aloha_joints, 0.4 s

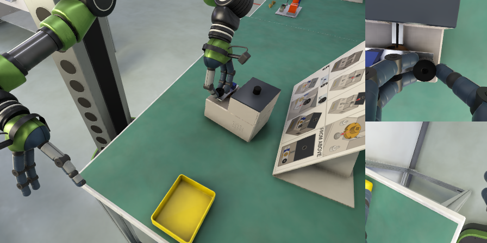R joints 107 -14 96 69 -89 53, 161 -571 95, 42 -42 -80, -90 -13 -41, 126, tips 0 -75 146, 12 74 147, -12 74 147. L joints -42 21 70 37 -74 95, 463 -205 117, 16 -8 -98, -47 -88 -1, 17, tips 0 18 145, 12 -17 146, -12 -16 146. Torso joints 816. Base. Camera 479 -709 522, -16 65 -74, 97 24 0
[-0.739, 0.366, 1.216, 0.653, -1.285, 1.657, 0.14, 0.000, 0.018, 0.145, 0.012, -0.017, 0.146, -0.012, -0.016, 0.146, 1.861, -0.252, 1.669, 1.210, -1.548, 0.927, 1.00, 0.000, -0.075, 0.146, 0.012, 0.074, 0.147, -0.012, 0.074, 0.147, 0.816, 0.000, 0.000, 0.000]

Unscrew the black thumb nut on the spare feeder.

[-0.819, 0.235, 1.371, 0.242, -0.780, 2.659, 0.02, 0.000, 0.012, 0.143, 0.012, -0.013, 0.144, -0.012, -0.012, 0.145, 1.859, -0.251, 1.668, 1.210, -1.545, 0.928, 1.00, 0.000, -0.075, 0.146, 0.012, 0.074, 0.147, -0.012, 0.074, 0.147, 0.816, 0.000, 0.000, 0.000]
